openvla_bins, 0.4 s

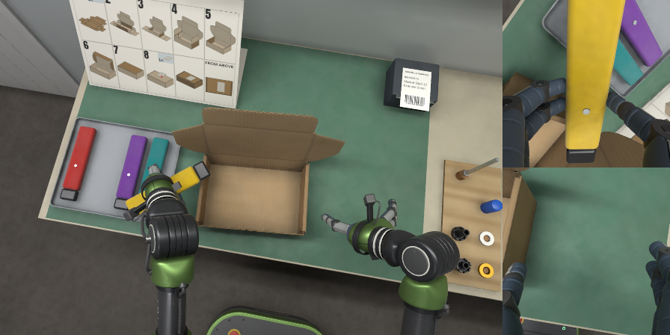R 244 104 867, 8 -25 96, 98 -17 -12, 126, tips 0 -75 145, 12 74 146, -12 74 147. L -192 50 887, -10 -3 99, -47 -88 -8, 38, tips 0 28 145, 12 -27 146, -12 -27 146. Base. Camera 1760, 1 -26 -97

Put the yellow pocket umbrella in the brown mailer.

128 128 128 128 128 128 255 128 128 128 128 128 128 128 128 128 177 127 128 137 134 181 48 128 128 128 128 128 128 128 128 128 128 128 128
